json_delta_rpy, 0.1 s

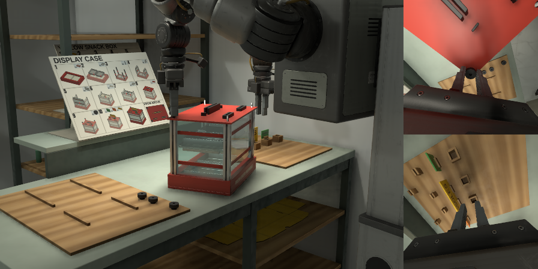R 642 -318 147, 0 0 -100, -100 0 0, 20. L 480 202 229, 1 0 -100, -85 52 -1, 24. Base. Camera -587 957 454, 76 -61 -22, -63 -78 0

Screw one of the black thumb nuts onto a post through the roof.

{"left": {"position": {"x": -0.5, "y": -0.3, "z": 0.5}, "rotation": {"roll": 0.1, "pitch": 0.1, "yaw": -8.8}, "grip": 0.18}}
